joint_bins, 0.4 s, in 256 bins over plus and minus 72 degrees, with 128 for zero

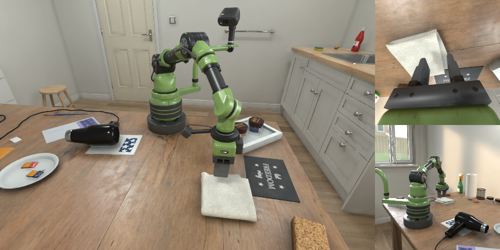R joints 9 64 69 -14 55 -70, 401 -64 67, 0 0 -100, -72 70 0, 40. Camera 669 -383 424, -70 53 -48, 60 80 0

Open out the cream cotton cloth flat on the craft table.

128 133 126 129 125 129 109
